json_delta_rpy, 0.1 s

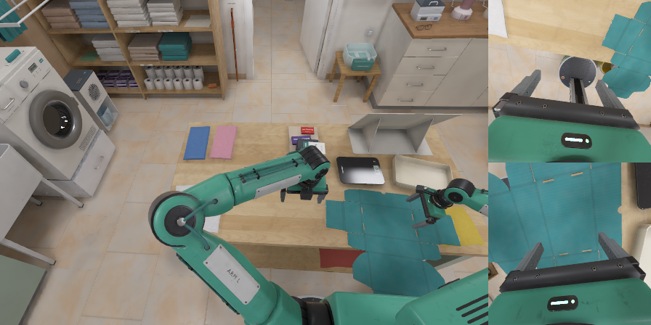R 520 -302 1003, 3 26 -97, 99 -10 0, 110. L 439 198 1245, 0 0 -100, 0 -100 0, 110. Base. Camera 53 326 1988, 58 8 -81, 7 -100 -5

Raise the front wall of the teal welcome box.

{"right": {"position": {"x": 0.5, "y": -0.2, "z": -11.6}, "grip": 0.74}}
